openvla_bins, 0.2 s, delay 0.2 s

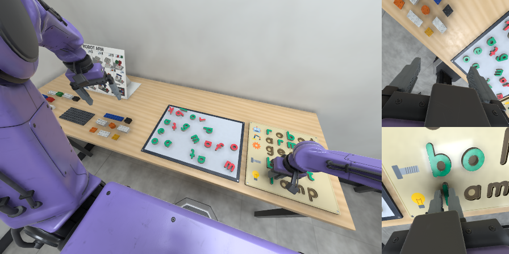R 361 209 554, 0 58 81, 96 24 -17, 15. L -337 -112 495, 0 59 81, 96 -23 17, 94. Base. Camera 603, 0 -59 -81

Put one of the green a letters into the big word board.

101 120 128 127 107 99 40 128 128 128 128 128 128 255 128 128 128
